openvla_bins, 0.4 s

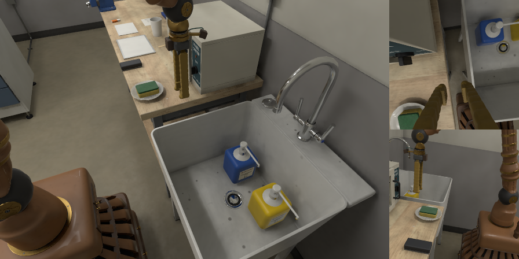R -53 -163 932, 0 68 73, 39 68 -62, 36. Camera 1531, -1 -69 -72

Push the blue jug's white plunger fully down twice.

194 170 119 127 127 129 0
